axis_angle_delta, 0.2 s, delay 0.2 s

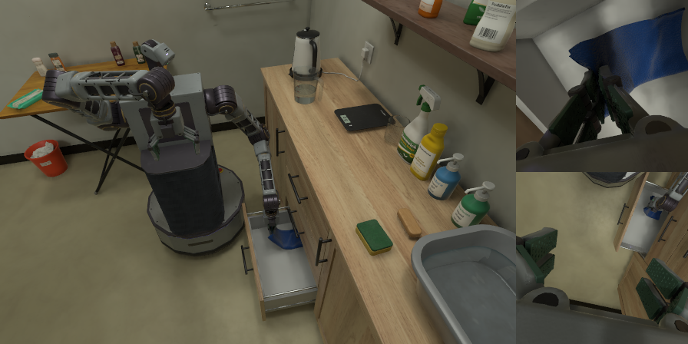R 502 78 996, 0 0 -100, 0 100 0, 112. L 321 403 227, 0 0 -100, 11 99 0, 5. Camera 1247 231 1578, -71 9 -69, 18 98 -6

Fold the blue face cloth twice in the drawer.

right position: 0.0 0.0 0.0; rotation: 0.67 -0.74 0.00 0.1
left position: 0.3 2.0 0.0; rotation: 0.98 -0.16 -0.10 5.2; gripper: 0.0
